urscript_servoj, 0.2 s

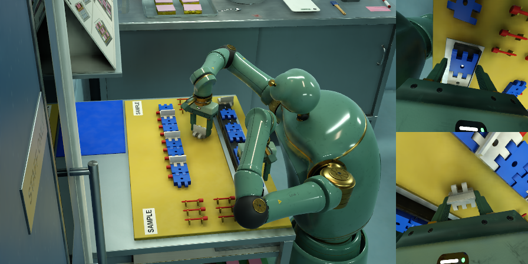R joints 138 55 -96 122 -108 117 -21, 474 -229 35, 0 0 -100, 76 -65 0, 55. L joints 118 27 -59 134 -117 142 148, 360 106 69, 0 0 -100, 100 0 0, 66. Torso joints 107. Base. Camera 766 1327 1083, -15 -82 -56, -99 15 4
servoj([2.4157, 0.9676, -1.6775, 2.1323, -1.8873, 2.0383, -0.3725]) # right
rq_move(128) # right
servoj([2.0644, 0.4720, -1.0236, 2.3307, -2.0355, 2.4736, 2.5779]) # left
rq_move(101) # left
set_torso([0.107])
set_base([0.000, 0.000, 0.0000])

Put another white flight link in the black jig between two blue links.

servoj([2.4544, 0.9493, -1.6567, 2.1081, -1.8665, 2.0884, -0.3434]) # right
rq_move(157) # right
servoj([2.1157, 0.4764, -1.0067, 2.2979, -2.0058, 2.4952, 2.5395]) # left
